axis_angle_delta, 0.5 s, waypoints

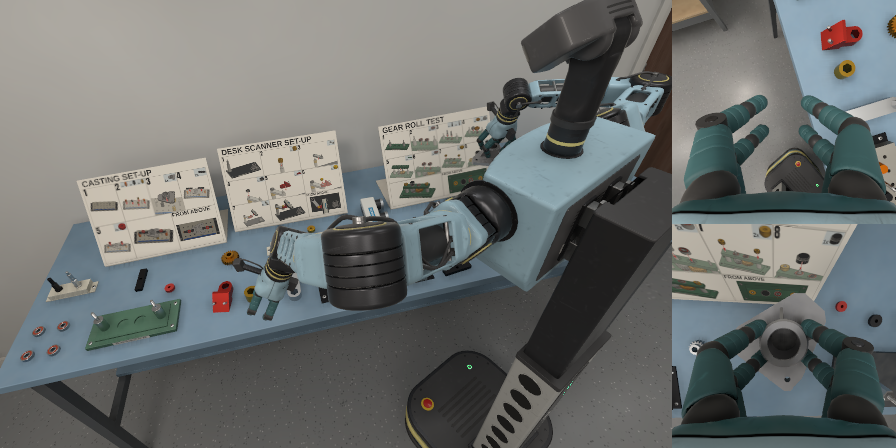R 392 -347 1073, 26 -17 -95, -34 -94 8, 33, tips 19 -25 131, 19 25 131, -19 24 131, -19 -24 131. L 343 539 1052, 31 35 -88, 75 -67 0, 34, tips 19 25 131, 19 -25 131, -19 -25 131, -19 25 131. Base. Camera -200 641 1740, 64 -38 -67, -58 -81 -9

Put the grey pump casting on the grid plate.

right position: -0.2 14.8 -1.2; rotation: 0.06 0.24 0.97 39.3; gripper: 1.9; thumb: 0.0 1.3 -0.4; index: 0.2 -2.1 -0.7; middle: 0.2 -1.8 -0.6; ring: 0.2 1.9 -0.6
left position: 0.0 0.0 0.0; rotation: -0.91 -0.40 -0.15 0.1; gripper: 3.4; thumb: 0.0 0.0 0.0; index: 0.0 0.0 0.0; middle: 0.0 0.0 0.0; ring: 0.0 -0.1 0.0
base: 0.0 0.0 0.0
